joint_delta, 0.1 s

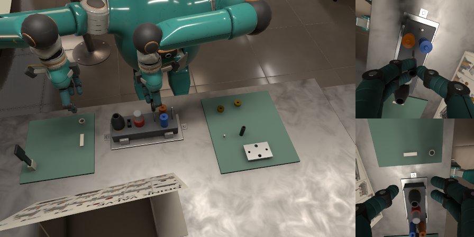R joints 118 87 -56 105 113 -112 -127, 446 -292 206, 0 1 -100, -100 1 0, 48, tips 0 -33 146, 12 32 146, -12 32 147. L joints 142 34 -82 84 -63 91 94, 454 -69 164, 0 -1 -100, 97 25 0, 3, tips 0 10 145, 12 -8 147, -12 -12 146. Torso joints 378. Base. Camera 979 -81 821, -56 9 -82, 16 99 1

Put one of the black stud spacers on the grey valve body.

R500500500500500500500501t500500500i500499500m500500500 L496500498505496495502497t500495498i500503499m500503499 B500500500
